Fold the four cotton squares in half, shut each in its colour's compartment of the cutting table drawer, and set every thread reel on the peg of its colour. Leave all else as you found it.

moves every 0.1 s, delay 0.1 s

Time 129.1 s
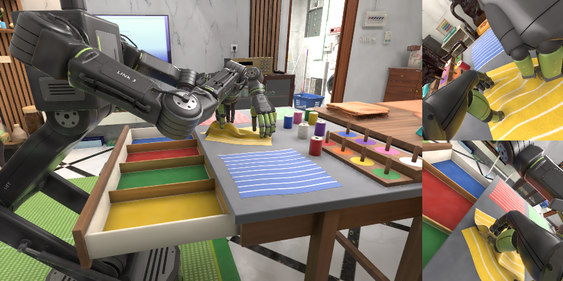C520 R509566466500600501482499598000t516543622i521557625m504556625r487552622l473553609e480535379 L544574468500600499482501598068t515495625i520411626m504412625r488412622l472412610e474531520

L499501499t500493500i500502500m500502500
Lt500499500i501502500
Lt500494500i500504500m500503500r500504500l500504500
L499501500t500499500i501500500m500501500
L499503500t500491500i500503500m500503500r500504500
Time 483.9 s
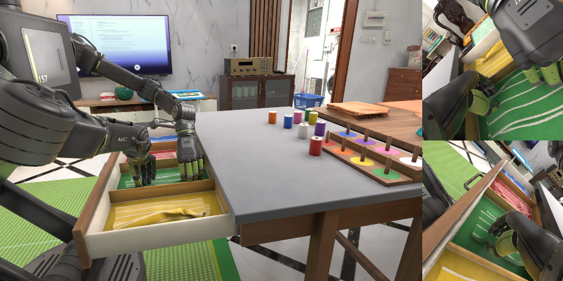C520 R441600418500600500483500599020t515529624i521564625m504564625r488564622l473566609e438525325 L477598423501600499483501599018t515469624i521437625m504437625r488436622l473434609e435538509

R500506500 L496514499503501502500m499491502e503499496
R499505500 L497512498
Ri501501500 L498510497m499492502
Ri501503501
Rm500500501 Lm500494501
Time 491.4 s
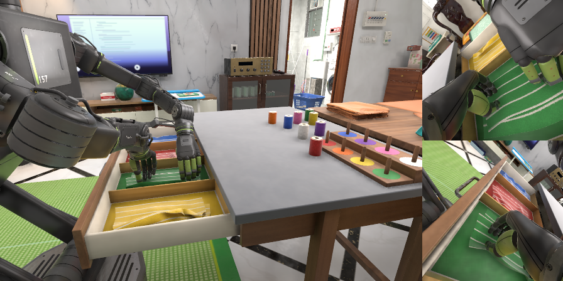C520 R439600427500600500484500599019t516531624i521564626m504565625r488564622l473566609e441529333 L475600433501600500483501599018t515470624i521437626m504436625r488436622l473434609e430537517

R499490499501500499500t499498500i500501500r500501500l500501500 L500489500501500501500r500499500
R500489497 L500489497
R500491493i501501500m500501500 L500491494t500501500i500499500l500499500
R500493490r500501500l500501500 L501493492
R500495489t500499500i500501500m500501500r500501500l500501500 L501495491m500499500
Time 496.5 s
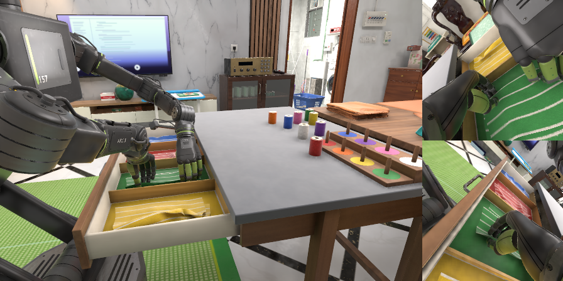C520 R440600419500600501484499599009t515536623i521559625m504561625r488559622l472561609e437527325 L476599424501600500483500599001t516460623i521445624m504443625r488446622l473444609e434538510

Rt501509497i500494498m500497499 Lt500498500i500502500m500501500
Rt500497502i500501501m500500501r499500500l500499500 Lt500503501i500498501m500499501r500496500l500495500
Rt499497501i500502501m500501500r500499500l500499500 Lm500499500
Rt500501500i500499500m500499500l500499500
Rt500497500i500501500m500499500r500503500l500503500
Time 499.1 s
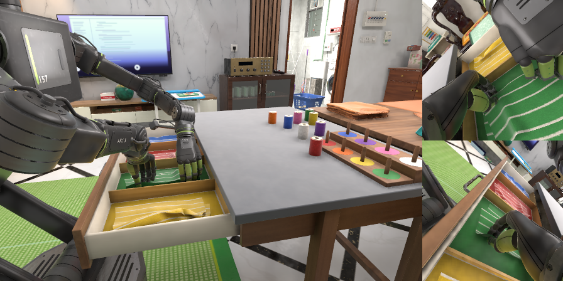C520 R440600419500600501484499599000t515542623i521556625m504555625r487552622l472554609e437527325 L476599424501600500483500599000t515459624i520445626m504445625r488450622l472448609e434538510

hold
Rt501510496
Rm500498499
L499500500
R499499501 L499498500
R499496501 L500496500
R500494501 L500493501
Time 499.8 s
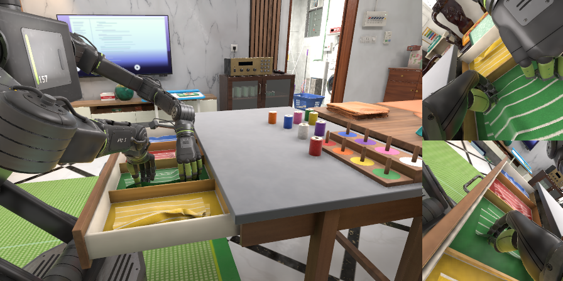C520 R440599419500600501484499599000t515542623i521556625m504555624r487551622l473553609e438527325 L476598424501600500484500599000t515459624i521445625m504444625r488450622l472448609e434538510

R500492500 L500491501
R500490500499500501500 L500490502
R500488500 L499489503
R499487503e505489501 L498488504
R498488505 L497488505
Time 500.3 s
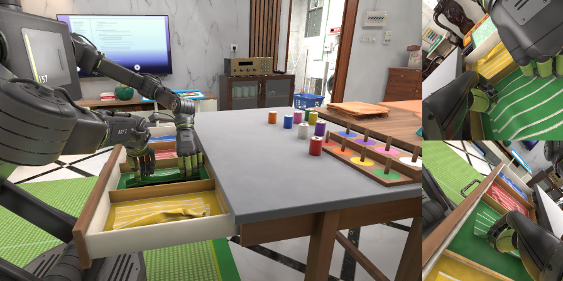C520 R440592420500600500484500599000t515542623i521556626m504555624r487551622l473553609e439523325 L476592426501600500484500599000t515459624i521445625m504444625r488450622l472448609e434535513

R498490506 L497489507
R497491507 L497491509
R497490509 L498492509
R498491509 L498492509500500501500
R499491509 L499492509
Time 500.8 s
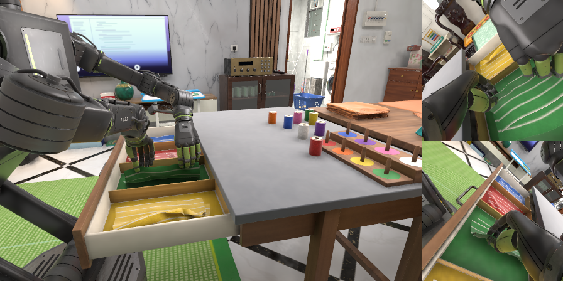C520 R439586424499600500484500599000t515542623i521556626m504555624r487551622l473553609e441521328 L475587430500600500483500599000t515459624i521445625m504444625r488450622l472448609e433532517

R499491510 L499492510
R499491510 L498491510
R498491510 L498491510
R497492511 L498492511e498490510
R498493511 L497493510
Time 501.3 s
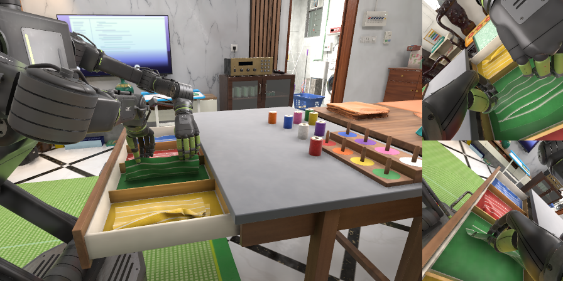C520 R438581430499600500484500599000t515542623i521556626m504555624r487551622l473553609e444520332 L474582436500600500483500599000t515459624i521445625m504444625r488450622l472448609e431529522

R498494510 L497494511
R497495510 L498494511
R497496511 L498496512
R498497512 L497497512
R497497512 L496497512
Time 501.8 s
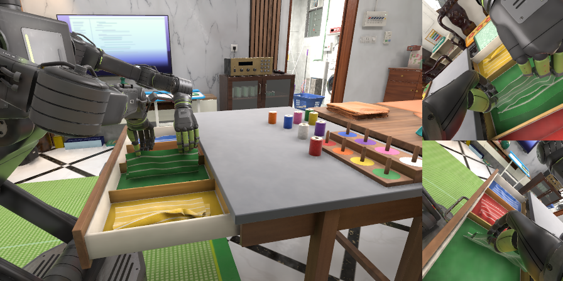C520 R438578436499600500483500599000t515542623i521556626m504555624r487551622l473553609e447520338 L473579443500600500483500599000t515459624i521445625m504444625r488450622l472448609e428526527

R497497512 L496497512
R497497512 L497497512
R497497512 L497498512
R497497510 L497498510
R497498508 L498498508
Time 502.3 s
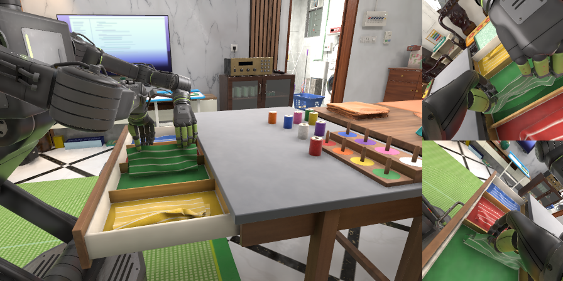C520 R436576443499600500484500599000t515542623i521556626m504555624r487551622l473553609e449520345 L472577450500600499483500599000t515459624i521445625m504444625r488450622l472448609e424524532

R498499505 L499498505
R498500503 L499499504
hold
hold
hold
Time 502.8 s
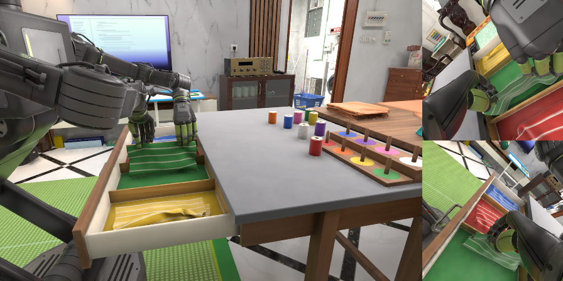C520 R436576445499600500484500599000t515543623i521556626m504555624r487551622l473553609e450520347 L472576452500600500483500599000t515459624i521445625m504444625r488450622l472448609e423524533

hold
Rt501509497
hold
hold
hold
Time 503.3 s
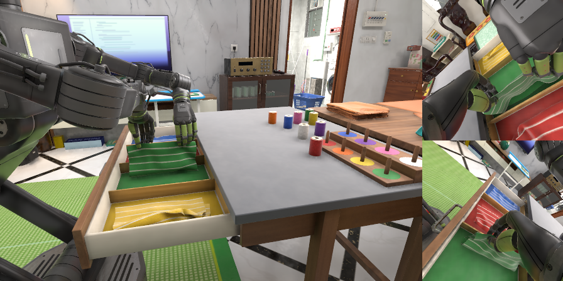C520 R436576445499600500484500599000t515543623i521556626m504555624r487551622l473553609e450520347 L472576452500600500483500599000t515459624i521445625m504444625r488450622l472448609e423524533

hold
R500500498
hold
hold
hold
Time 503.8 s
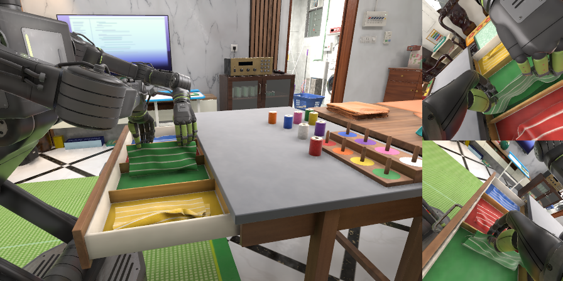C520 R436575444499600500484500599000t515543623i521556626m504555624r487551622l473553609e450520346 L472576452500600500483500599000t515459624i521445625m504444625r488450622l472448609e423524533

hold
hold
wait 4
R499502502 L499501500
R499502504 L499501501
R499502505500500499500 L499501503500500499500
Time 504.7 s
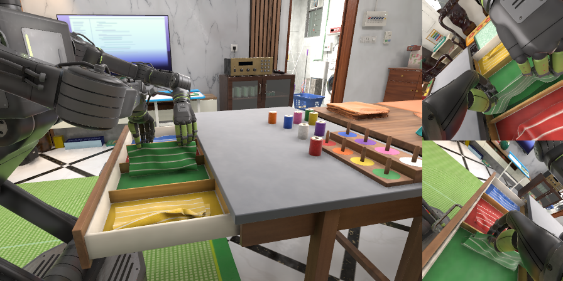C520 R436576445499600500484500599000t515543623i521556626m504555624r487551622l473553609e450520347 L472576452500600500483500599000t515459624i521445625m504444625r488450622l472448609e423524533

R499503505 L499501504
R498506504 L498504503
R498508503 L498508501
R499509499e500500501 L499510498501500500500
R500509494 L500510494
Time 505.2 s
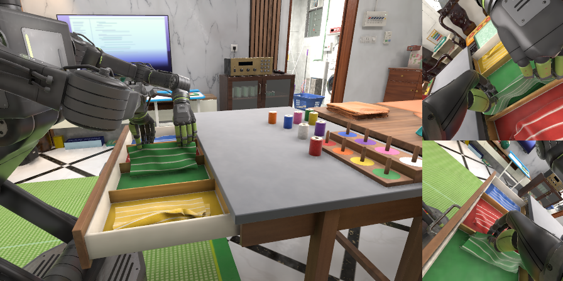C520 R435578448500600500483500599000t515543623i521556626m504555624r487551622l473553609e450522350 L471578453500600500483500599000t515459624i521445625m504444625r488450622l472448609e422524534

R501509492 L501510491
R500510491 L501510491
R501509491 L501509492
R501509492 L500509491
R501508492 L500508490
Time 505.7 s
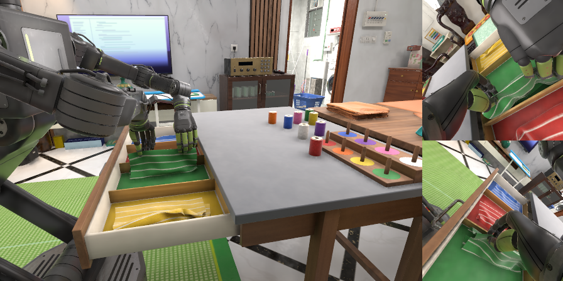C520 R436583444500600500484500599000t515543623i521556626m504555624r487551622l473553609e448523346 L472583449500600500483500599000t515459624i521445625m504444625r488450622l472448609e424527530

R501508490 L501508489
R501507489 L501507489
R501507490 L501507490
R501507490 L501506490
R500507490 L500506490
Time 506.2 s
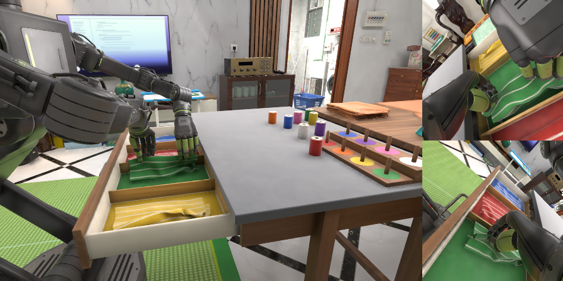C520 R437587438500600500484500599000t515543623i521556626m504555624r487551622l473553609e446524341 L473587444500600500483500599000t515459624i521445625m504444625r488450622l472448609e426530526

R500506490 L500506490
R501506489 L501505489
R501507489 L501505489
R501507490 L501506490
R501505491 L501506491
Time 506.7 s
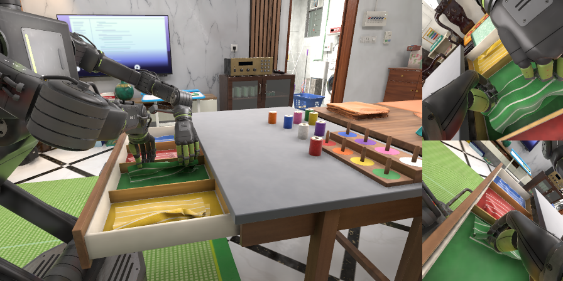C520 R438590433500600500484500599000t515543623i521556626m504555624r487551622l473553609e444525336 L474590438500600500483500599000t515459624i521445625m504444625r488450622l472448609e429533522

R500504492 L501504492
R500503494 L501503495e504498497
R500503497 L501502496
hold
hold
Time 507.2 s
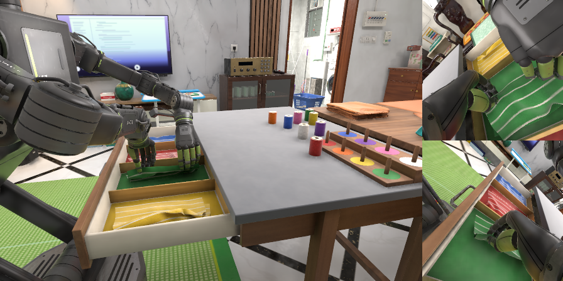C520 R438592430500600500484500599000t515543623i521556626m504555624r487551622l473553609e443525334 L474592435500600500483500599000t515459624i521445625m504444625r488450622l472448609e431533520

hold
hold
R499500498 L499500499i499507498
R500499497t500504498i500496498m501500500r500502500l499502500 L499500498t501494497i499504498m500502499r500497500l500497500
R500498497t500488501i500508500m500511501r500511500l498513501 L499499497t501510500i500490500m500490500r499485501l499485501
R500498498t500490501i500504500m500506501r500508499l500510500 L499497498t500508501i500494500m500495500r500489500l500491500
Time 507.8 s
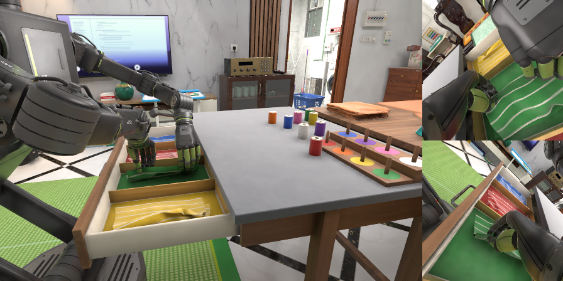C520 R439591429500600500484500599000t515542623i521557625m504557625r487554622l472556610e443524333 L474591434500600500483500599001t515460623i521445625m504443625r487446622l472444609e431533520

R500496498t500477501i500517500m500516500r500518500l500518500 L499495498t500521501i500482500m500484500r500480500l501486500
R499494497t500492501i500505500m500504500r500507500l501506499 L500494498t500508501i500494500m500495500r501494499l501494499
R498493497t500487500i500511500m500511500r500513500l501510500 L500494498t500512500i500488500m500489500r500490499l500487500
R499494498r500508500l501507500 L499494498i500494500r500494499l500490500
Ri500506500l500507500 L499496499t500506500
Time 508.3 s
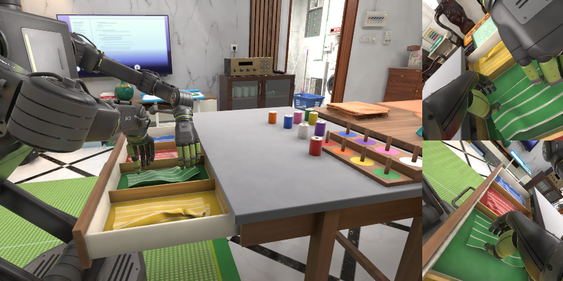C520 R439588428500600500484500599035t515522624i521572626m504572625r487572622l473573610e443523331 L474588433501600500483500599035t515478624i521427625m504428625r487428621l472426610e432532519

R499500500 Lr500497500
hold
L499501500
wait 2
R500502498502500500500t500504500i500498500m500499500r500499500l500499500 L500502498502500500500t500496500i500501500r500501500l500501500
R500505497504500500500t500508499i500496499m500498499r500496500l500496500 L500504497504500501500t501492499i500503500m500502500r500504500l500504500
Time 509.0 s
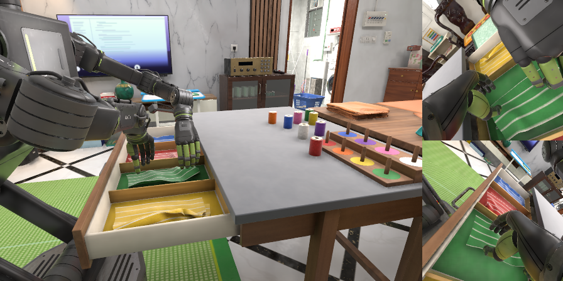C520 R439588428500600501483499599040t515520624i521574625m504574625r487575622l472577609e443523331 L474588433500600501483499599039t515480624i521426625m504426625r487425621l473423609e432532519

R501508494507500501500t500502500i500499500m500499500 L501506495507500501500t500498500i500501500m501500500
R501509493509500502500t500505500i500497500m500498500r500495500l500495500 L501507494509501501500t500495499i500503500m500502500r500505500l500505500
R501508492509500502500t500501501i500496501m500496501 L501507494509500502500t500499500i500504500m500504500
R500508492509499502500t500502500i500495500r500496500l500496500 L500508494509500502500t500497500r500504500l500504500
R500509493509499501500t500502500i500495500m500495500r500497500 L500509494509500501500t500498501i500504500m500505500
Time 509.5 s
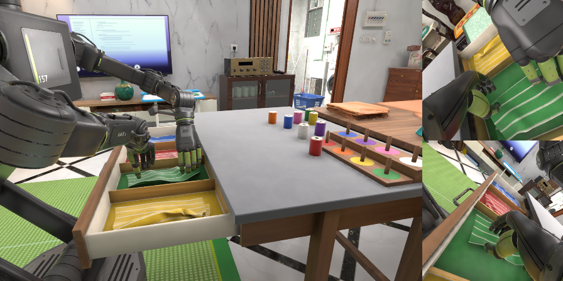C520 R439592425497599517483483597029t515526624i521569626m504570626r487569622l472571609e437526323 L475591431497599517484483597029t515474624i521431625m504430625r487432621l473429609e438531511

R501510494508500501500i500498500m500499500r500497500l500497500e490505490 L499509495508500501500i500504500m500504500r500503500l500503500
R501511496505501501500t500506499i500497499m500499499 L500509497505500501500t500498500i500502500m500501500
R500511498503501500500t499500500i500499500m500499500 L501509499503500500500i500502500m500502500r500501500
R499510499t500504499i500496499m500497499 L499511500t500495499i500502500m500501500
R499510499t500499500i499500500m501500500 L499510500t500501500i500499500m500499500
